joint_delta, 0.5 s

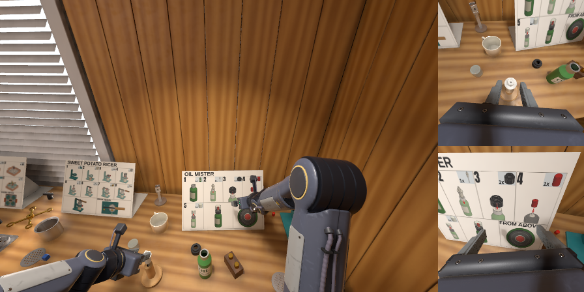R joints -3 22 -31 113 138 6 27, 531 -401 186, 69 -16 -70, -23 -97 0, 110. L joints -12 27 -1 120 36 4 109, 488 56 176, 49 -42 -76, -66 -75 0, 38. Torso joints 595. Base. Camera 56 -40 778, 80 -38 -46, -43 -90 0

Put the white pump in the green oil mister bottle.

R500499500501500500500500 L527553536472504469490500 B500500500
